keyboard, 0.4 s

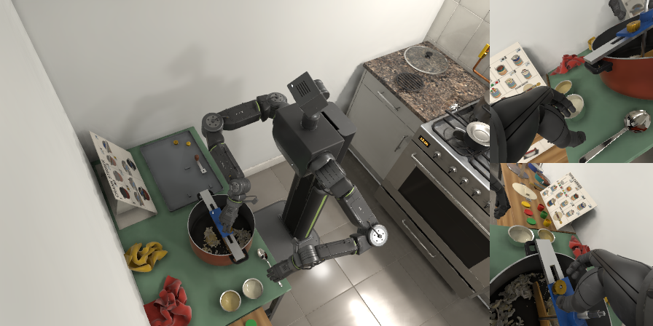R 26 1417 693, 0 100 0, -45 0 -89, 39, tips 13 13 104, 20 64 105, 5 64 105, -8 34 55, -17 33 50. L 221 1497 535, -11 97 21, 88 0 48, 35, tips 13 -15 105, 18 -63 105, 3 -63 105, -10 -64 102, -24 -66 92. Base. Camera 1620, 5 81 59, 100 -6 0

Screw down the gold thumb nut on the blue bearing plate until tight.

R> a1 f14 z2 thumb 0 3 1 index -1 0 0 middle 0 0 1 ring 0 0 -1
